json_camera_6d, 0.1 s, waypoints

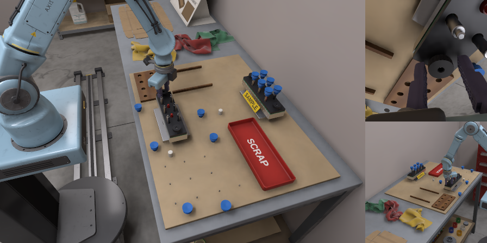R -63 -126 926, 2 68 73, -50 64 -59, 36. Base. Camera 683, -2 -68 -73
{"arm": {"position": [-0.063, -0.126, 0.926], "rotation": [0.868, 0.351, -0.351, -0.496, 0.640, -0.587], "gripper": 0.036}, "base": [0.000, 0.000, 0.000]}

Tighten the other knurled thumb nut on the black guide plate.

{"arm": {"position": [-0.075, -0.127, 0.927], "rotation": [0.980, -0.157, 0.123, 0.199, 0.714, -0.672], "gripper": 0.036}, "base": [0.000, 0.000, 0.000]}
